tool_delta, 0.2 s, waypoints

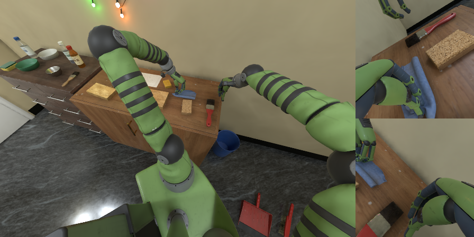R 266 509 511, 0 100 0, -10 0 100, 19, tips 15 24 146, 23 58 143, 6 58 143. L -4 594 646, -8 100 1, -99 -8 15, 0, tips 14 -31 146, 23 -44 144, 6 -45 144. Camera 1412, 0 82 57, 100 0 0

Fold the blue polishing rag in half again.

R500500500t500500500i500500500m500500500 L500495480500500500501t501489499i498506497m500503499
